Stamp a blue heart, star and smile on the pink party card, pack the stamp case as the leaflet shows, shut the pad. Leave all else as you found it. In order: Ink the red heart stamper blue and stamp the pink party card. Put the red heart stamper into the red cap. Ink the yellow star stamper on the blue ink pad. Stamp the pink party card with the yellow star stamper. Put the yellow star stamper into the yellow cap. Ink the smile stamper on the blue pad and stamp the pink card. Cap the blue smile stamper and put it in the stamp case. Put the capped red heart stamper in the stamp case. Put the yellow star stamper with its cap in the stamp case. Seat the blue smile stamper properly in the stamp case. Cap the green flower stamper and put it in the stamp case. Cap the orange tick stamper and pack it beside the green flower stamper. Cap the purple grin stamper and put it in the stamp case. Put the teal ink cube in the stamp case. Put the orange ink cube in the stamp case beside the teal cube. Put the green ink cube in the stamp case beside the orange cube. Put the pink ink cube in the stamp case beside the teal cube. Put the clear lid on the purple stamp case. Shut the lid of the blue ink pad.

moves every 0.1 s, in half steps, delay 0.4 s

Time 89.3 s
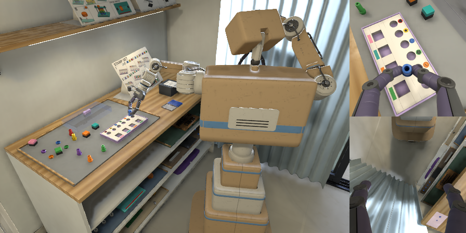C533 R606632581500600500401500514126t500426646i500574647e633568533 L431685553450581469447500585011t500513645i500485646e519629571

L502496498
hold
B501499500
B505496500
B511491500
B518486500
B523481500
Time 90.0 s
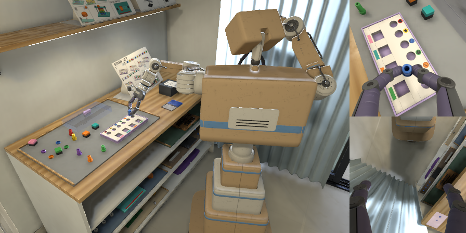C533 R606632581500600500401500514126t500426646i500574647e633568533 L431685553450581469447500585011t500513645i500485646e519629571

B528477500
L500496496 B533474501
B536471501
B539468500
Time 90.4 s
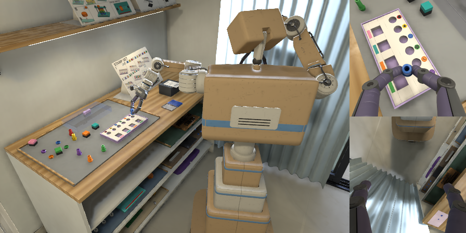C533 R612632587500600500401500514126t500426646i500574647e640568539 L436685558450581469447500585011t500513645i500485646e526629578

B542466500
B542466500
B545464500
B545463500
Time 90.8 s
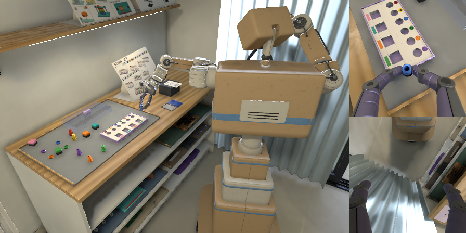C533 R625632599500600500401500514126t500426646i500574647e654568553 L450685571450581469447500585011t500513645i500485646e541629591

B543464500
B542466501
B538469501
B535472500
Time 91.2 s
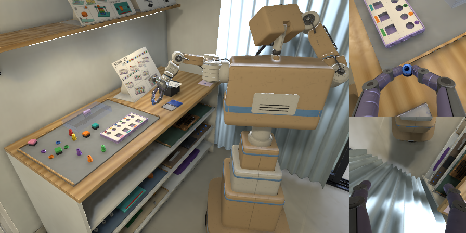C533 R646632618500600500401500514126t500426646i500574647e672568569 L470685590450581469447500585011t500513645i500485646e558629608

B531476500
B526479500
B521483500
B515488500
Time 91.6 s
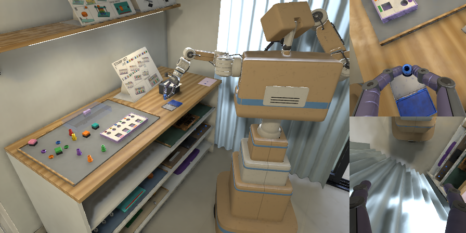C533 R660632632500600500401500514126t500426646i500574647e688568584 L485685603450581469447500585011t500513645i500485646e574629623

B509492500
hold
hold
hold
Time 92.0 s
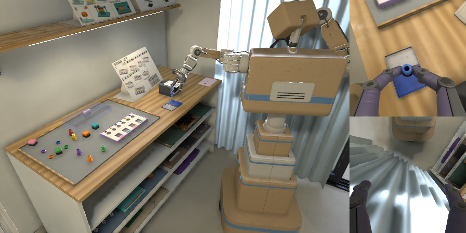C533 R670632641500600500401500514126t500426646i500574647e697568593 L495685612450581469447500585011t500513645i500485646e583629631

hold
hold
hold
hold
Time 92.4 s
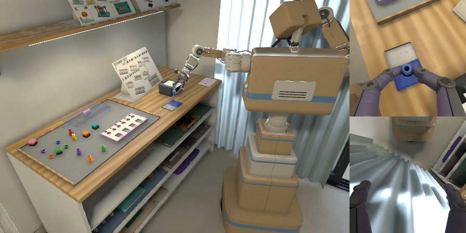C533 R671632642500600500401500514126t500426646i500574647e698568593 L496685613450581469447500585011t500513645i500485646e584629632

hold
Le500478504
Le507442507
Le501422508
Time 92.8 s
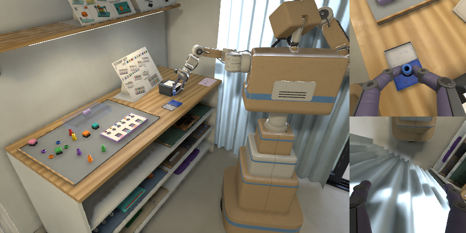C533 R671632642500600500401500514126t500426646i500574647e698568594 L496685613450581469447500585011t500513645i500485646e584629632

Le495418506
Le490416499
Le483420494
Le473422489
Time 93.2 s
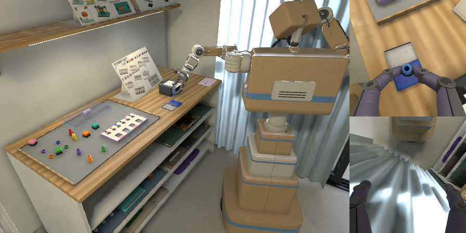C533 R671632642500600500401500514126t500426646i500574647e698568593 L496685613450581469447500585011t500513645i500485646e585619633

Le467428487
Le463438484
L502506498e465460488
L504520500e482502500
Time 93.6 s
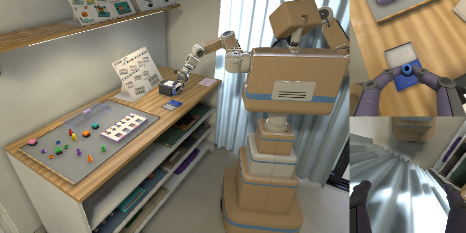C533 R671632642500600500401500514126t500426646i500574647e698568593 L496685613451581469447500585011t500513645i500485646e580600632

L504532502e491526507
L504540500498500500500
L502538500
L502530498e485520505
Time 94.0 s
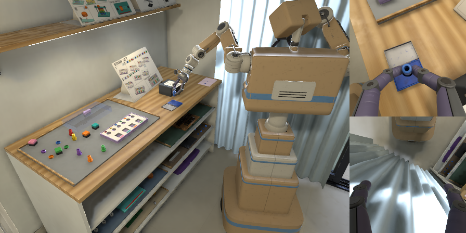C533 R671632642500600500401500514126t500426646i500574647e698568594 L496688614450581469447500585011t500513645i500485646e574592629

L502522498
L502516498
L502510498
L502506498
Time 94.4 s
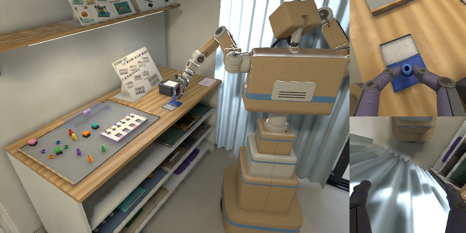C533 R671632642500600500401500514126t500426646i500574647e698568593 L496697614451581468446501584011t500513645i500485646e572598631

L502504498
hold
hold
hold
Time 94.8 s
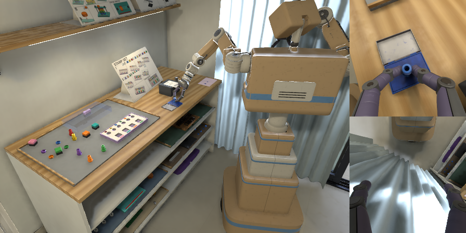C533 R671632642500600500401500514126t500426646i500574647e698568593 L497699614450581468447501585011t500513645i500485646e571601632

L500496498
L502492496
L502482496
L502472498
L502464500
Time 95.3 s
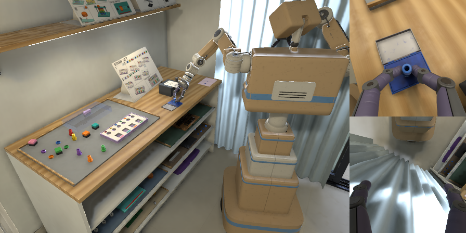C533 R671632642500600500401500514126t500426646i500574647e698568593 L496699614450581468447501585011t500513645i500485646e571601632

L504454500
L517442514500508500500
L537432534500520500500
L553432550500528500500e569450479
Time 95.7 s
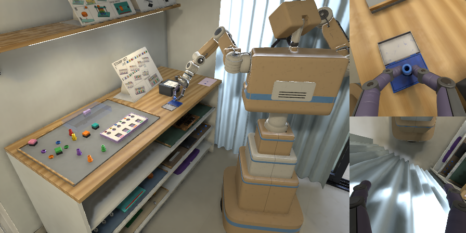C533 R671632642500600500401500514126t500426646i500574647e698568593 L497695614451581468447501585011t500513645i500486646e572597631

L561442557500532500500
L562454559500534500500
L560464560500534500500
L556474562500534500500
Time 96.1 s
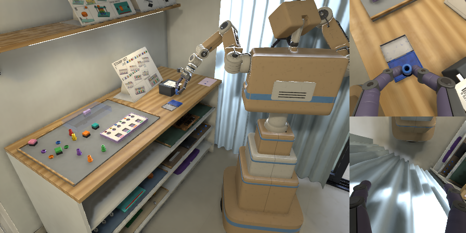C533 R672632642500600500401500514126t500426646i500574647e698568593 L504681622447581475458501591011t500513645i500486646e583586627

L552482564500534500500
L545490567500536500500e527500489
L535496570500536500500e507496495
L527502573500534500500e500504502
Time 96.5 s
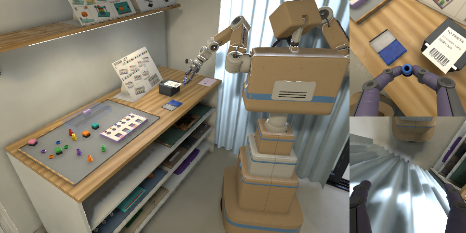C533 R671632642500600500401500514126t500426646i500574647e698568594 L518673638442581492487501599011t500513645i500486646e598582621

L520506578502534500500e497516510
L517512586502536498500e492526517
L513514592500536498500e484532522
L510516594500536500500e477534524
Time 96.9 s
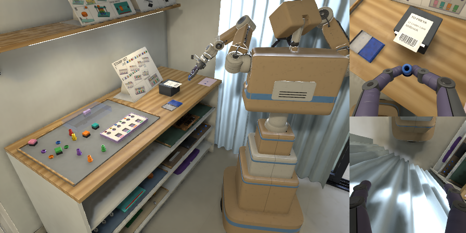C533 R671632642500600500401500514126t500426646i500574647e698568593 L525674654441581507513501599011t500513645i500486646e602582620

L513518592502536500500e473534523
L515518586502536500500e478538522
L522518583502536500500e486546521
L530518578502536500500e486544519
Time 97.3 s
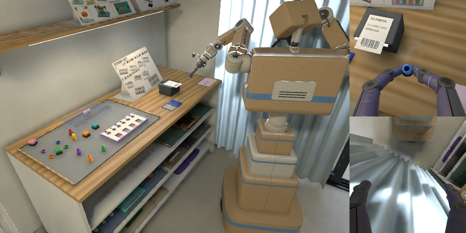C533 R671632642500600500401500514126t500426646i500574647e698568593 L528678675446581522539502592011t500513645i500486646e599588624

L537516570502536500500e486536515
L546512561502536498500
L557510556502536498500
L568508543502536500500
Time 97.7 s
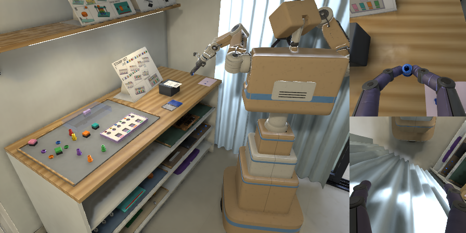C533 R671632642500600500401500514126t500426646i500574647e698568593 L532682692452581534559502580011t500513645i500486646e596596628

L579504534502536500500
L586498523502534500500
L593494512500532498500
L580492502500524498500
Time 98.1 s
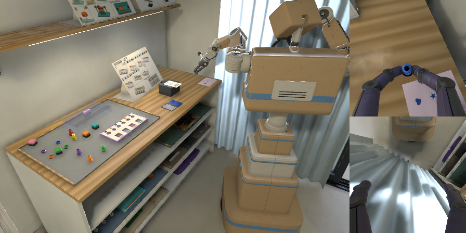C533 R671632642500600500401500514126t500426646i500574647e698568594 L545685705463581545579501562011t500513645i500486646e596601629

L564492501502518500500
L538494500502512500500
hold
hold
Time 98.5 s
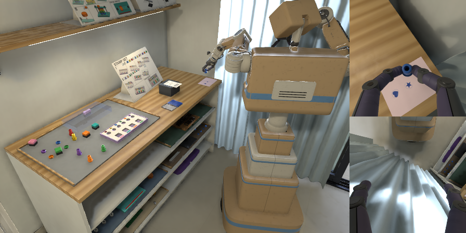C533 R671632642500600500401500514126t500426646i500574647e698568594 L565685709475581553591501541011t500513645i500486646e603601627

hold
hold
L502514498e489512507
L504534498498500502500e487526511
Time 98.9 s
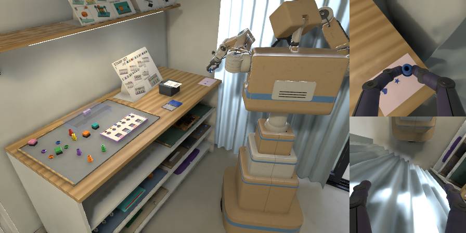C533 R671632642500600500401500514126t500426646i500574647e698568594 L568685709477581555593501538011t500513645i500486646e606601626

L504548498
L502548498500500502500
L502540498
L502532496
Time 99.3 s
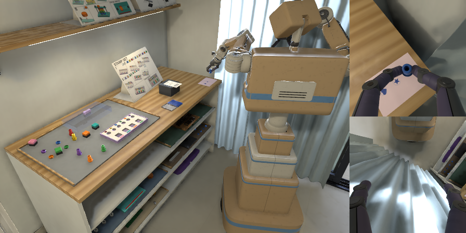C533 R671632642500600500401500514126t500426646i500574647e697568593 L569690709477581554593502538011t500513645i500486646e605603626

L502528496
L500524496
L500500498
L502474496
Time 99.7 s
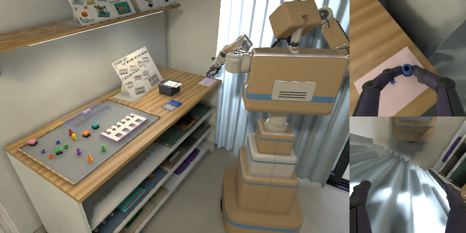C533 R671632642500600500401500514126t500426646i500574647e697568593 L569700709476581553593502538011t500513645i500486646e604610628

L502466498
L502468496
L499462494
L495454489
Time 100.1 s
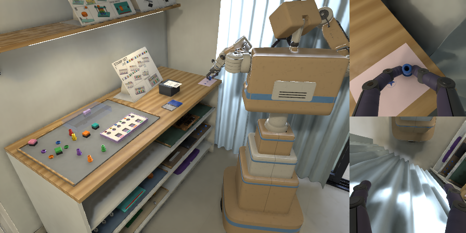C533 R671632642500600500401500514126t500426646i500574647e697568593 L569699710476581554593502538011t500513645i500486646e604611628

L481444472500504500500e497446492
L469440451500510500500e489430491
L458442435500514498500e487432487
L451448427500514498500
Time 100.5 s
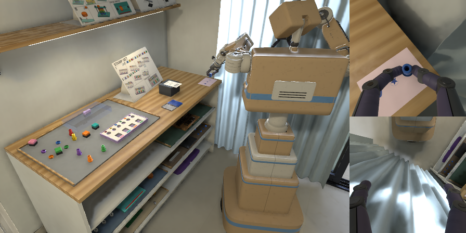C533 R671632642500600500401500514126t500426646i500574647e697568593 L568691708477581554593502537011t500513645i500486646e606606626

L449454426498514498500
L455456431498514498500
L464464444500510498500
L478476464500508498500
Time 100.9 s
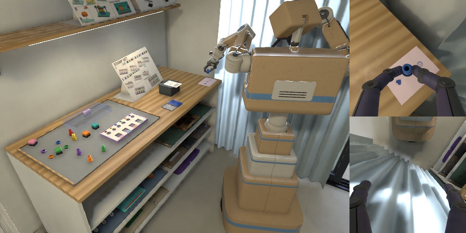C533 R671632642500600500401500514126t500426646i500574647e698568593 L558679694483581557596501528011t500513645i500486646e604591623

L488486479
hold
hold
hold
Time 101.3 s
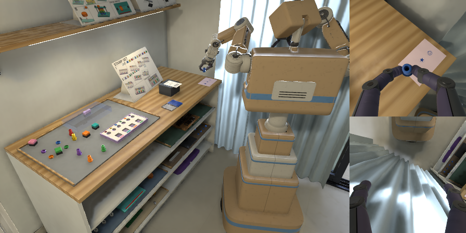C533 R671632642500600500401500514126t500426646i500574647e698568593 L552673685488580558598500521011t500513645i500486646e599583622

hold
B498502500
B493506500
B488510500
B484514500
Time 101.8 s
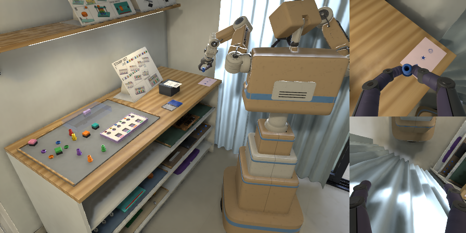C533 R671632642500600500401500514126t500426646i500574647e698568593 L551673684488581558598500521011t500513645i500486646e598583622

B479519500
B475522500
B471525499
B467529499
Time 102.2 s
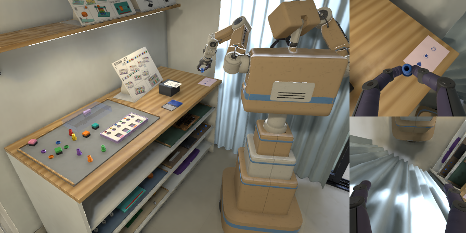C533 R666632637500600500401500514126t500426646i500574647e693568589 L545673679488581558598500521011t500513645i500486646e594583618

B463533500
B459536500
B458537500
B455539500
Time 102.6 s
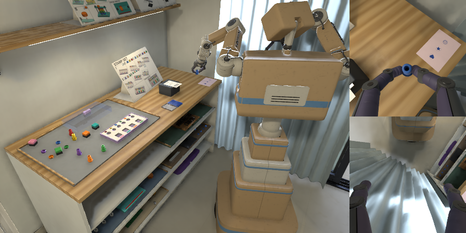C533 R652632626500600500401500514126t500426646i500574647e680568578 L532673667488581558598500521011t500513645i500486646e581583607

B453541500
B451544500
B450544500
B451543499
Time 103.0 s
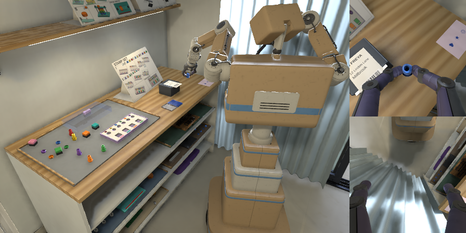C533 R636632611500600500401500514126t500426646i500574647e662568562 L515673653488581558598499521011t500513645i500486646e563583591

B450544499
B451543500
B451542500
B454541500
